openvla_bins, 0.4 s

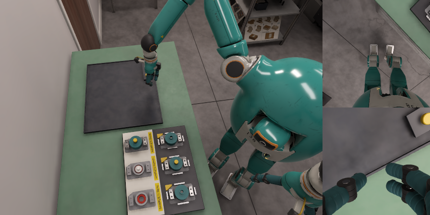R -45 -134 1051, 1 55 84, 33 -79 51, 23, tips 0 -20 145, 12 19 147, -12 19 146. L 321 242 569, -1 53 85, -76 -55 34, 126, tips 0 75 145, 12 -74 147, -12 -74 147. Base. Camera 916, 1 -53 -85

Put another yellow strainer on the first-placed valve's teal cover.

109 72 174 129 128 132 46 128 128 128 128 128 128 128 128 128 128 128 128 128 128 128 255 128 128 128 128 128 128 128 128 128 128 128 128
